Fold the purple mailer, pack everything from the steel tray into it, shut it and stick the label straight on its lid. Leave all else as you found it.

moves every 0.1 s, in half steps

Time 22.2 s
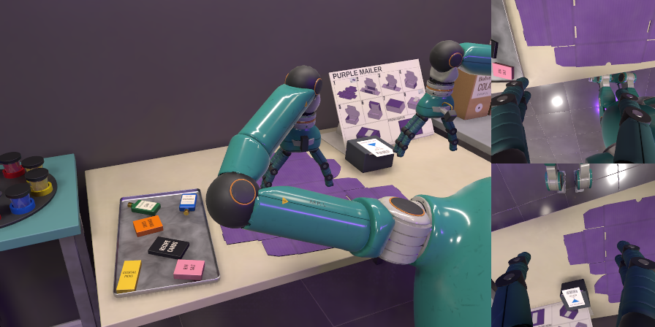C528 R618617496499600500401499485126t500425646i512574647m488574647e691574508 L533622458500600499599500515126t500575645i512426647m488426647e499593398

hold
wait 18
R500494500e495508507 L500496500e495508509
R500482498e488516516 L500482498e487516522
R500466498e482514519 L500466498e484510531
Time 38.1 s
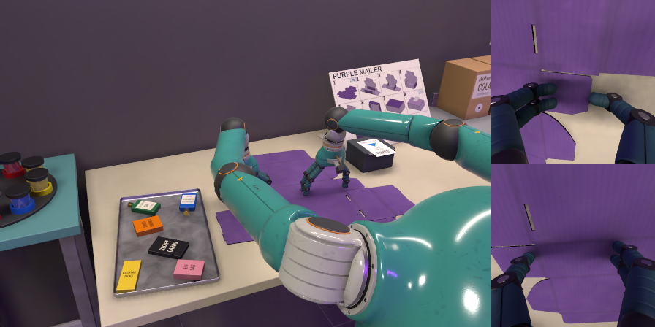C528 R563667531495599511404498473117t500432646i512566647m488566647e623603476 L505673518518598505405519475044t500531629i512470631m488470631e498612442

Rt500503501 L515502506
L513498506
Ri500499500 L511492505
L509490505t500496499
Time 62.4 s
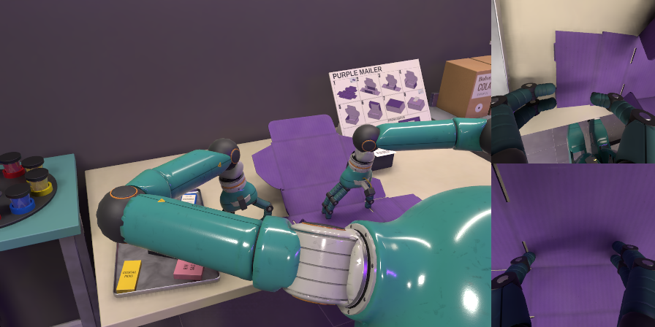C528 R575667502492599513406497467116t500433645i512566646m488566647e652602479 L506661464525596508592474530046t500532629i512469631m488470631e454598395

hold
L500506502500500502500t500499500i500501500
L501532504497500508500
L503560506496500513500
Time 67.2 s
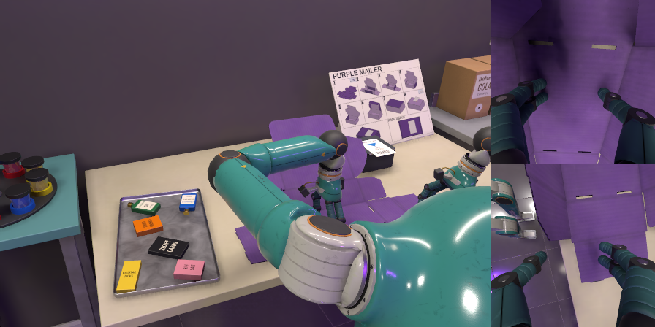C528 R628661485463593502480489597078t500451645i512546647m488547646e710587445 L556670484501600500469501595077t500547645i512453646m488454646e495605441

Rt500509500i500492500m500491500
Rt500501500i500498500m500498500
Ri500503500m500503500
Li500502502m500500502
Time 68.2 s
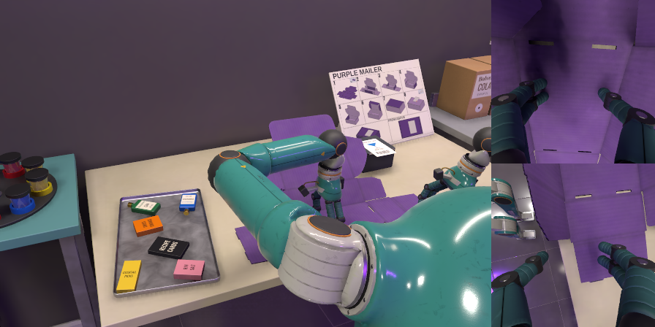C528 R628661485463593503480489597075t500453645i512546647m488546646e710587445 L556670484501600499469502595076t500547645i512453647m488454647e495605441

R458502500e476512532
R419500501498498498500t500501500i500499500m500499500e458524560 Li500503501
R429488524496498499500t500504500i500497500m500497500 L498524500m500499501
R458476548494498497500t500503498i500497498m500496498
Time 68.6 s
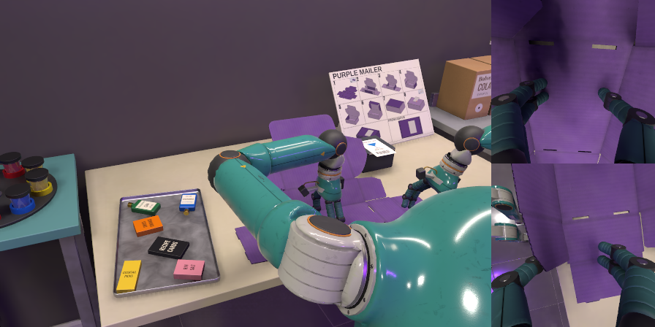C528 R617660487464593501480491597074t500454645i512545647m488545646e703591454 L556670484501600499469502595076t500547645i512453647m488454647e495605441

R461472550492498497500t500506500i500496500m500496500
R447478538490498497500t500512499i500492500m500491500 Lt500501501
R439488523487498496500t500521498i500485500m500486500
R438496507487498496500t500521496i500484498m500485498
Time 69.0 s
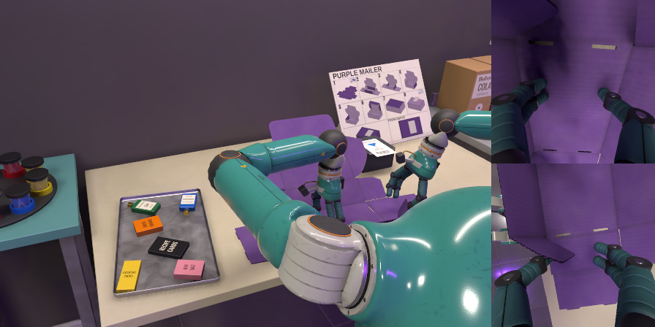C528 R606655494466594493478499597053t500465645i512536646m488536646e692595464 L556670484501600499469501595076t500547646i512453647m488454647e495605441

R440504492489498495500t500519494i500485497m500486497 Lt500501500
R445510481492498497500t500510496i500492497m500492497
R454514474492498497500t500505496i500496497m500495497 Li500504500
R463518469492500497500t500500498i500499498m500499498
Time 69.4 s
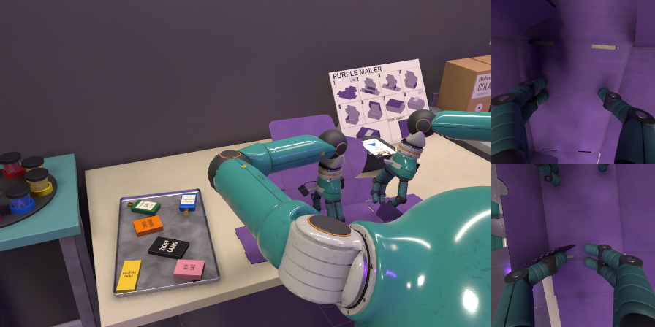C528 R595657490469594486476507597022t500483639i512522643m488523642e682598471 L556670484501600499469501595076t500547646i512453647m488454647e495605441

R473522465492500497500t500499498i500500498m500499498 Lm500499500
R484520470492498499500t500501498i500498498m500498498e489504506
R513502504500500502500i500498498m500498498
R545482544511502505500t500501498
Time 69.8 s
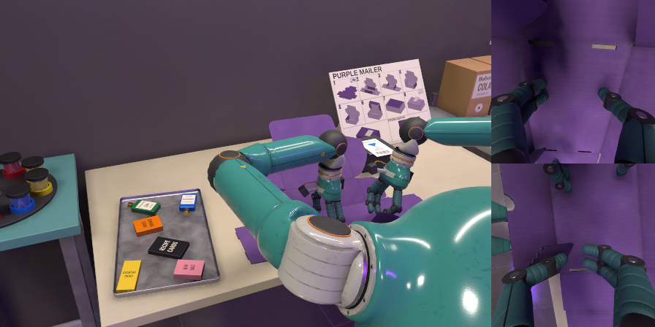C528 R592659486470594482476511596019t500484636i512521640m488520640e680599471 L556670484501600499469501595077t500547645i512453646m488454646e495605441

R572478555515504504500i500499499m500499499
R588486550513502504500m500500499
R588494554509496507500t500478504i500511491m500511491 Li500505501
R580502566507490509500t500482498 Lt500501500m500498501
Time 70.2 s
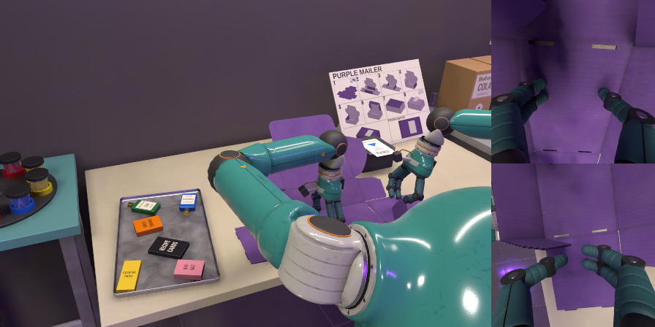C528 R609656497466593491476500597023t500481636i512521637m488521637e693595464 L556670484501600499469501595077t500547645i512453646m488454646e495605441

R564514582506480513500t500487494
R548524594502474518500t500496494m500505498e487524510
R526532601500474516500
R506534602502480512500t500499500
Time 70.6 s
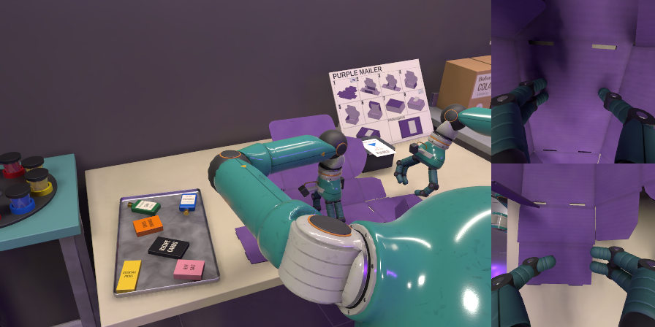C528 R620659516457589487461494592046t500467630i512531631m488531631e690600465 L556670484501600499469501595077t500547645i512453646m488454646e495605441

R481538598503490506500
R458538587t500501499
R429532542 Lm500498502
R414522494502498498500e456508516 Lt500501501
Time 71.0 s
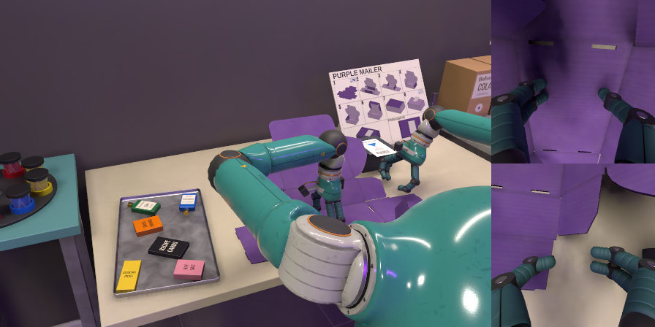C528 R612667532455588485457493590046t500468630i512531631m488531631e672608474 L556670484501600499469501595077t500547645i512453646m488454646e495605441

R440504462508492497500e508492499 Li500506502
R480490446514482498500e544484486 Li500506501
R510478444520470499500e561476477 Lm500498501
R519472447526460496500 Li500503500m500499500
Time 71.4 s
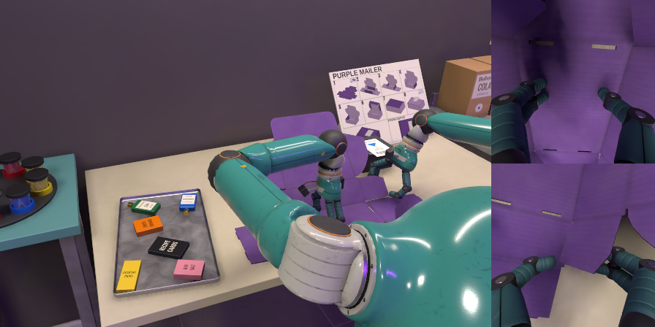C528 R606665522458590488445485582046t500468630i512532631m488531631e678605472 L556670484501600499469501595076t500547646i512453647m488454647e495605441

R507466449531452492500 Lt500497500m500502500
R485462454533450489500 Lt500492500i500506500m500505500
R458468461529460490500 Lt500492499i500506500m500505500
R433476467521472491500 Lt500495500i500504500m500502501
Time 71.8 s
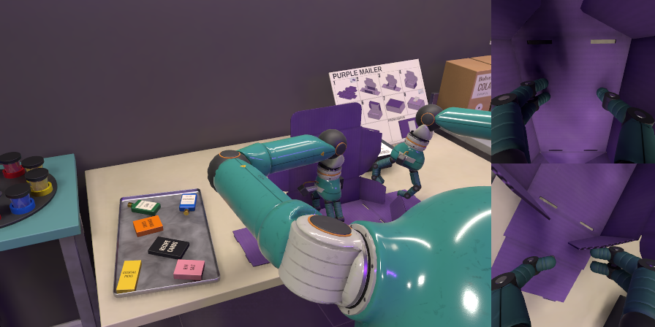C528 R604658512467594497421474556046t500468630i512530631m488531631e683600470 L556670484500600499469501595071t500544646i512456646m488457646e495605441

R429498482513486492500 Lt500498500i500502501m500500501
R430516494508498497500 Lt500500501i500500501
R438528505502512500500i500501500e452510519 Lt500501500m500498501
R455528508498518500500
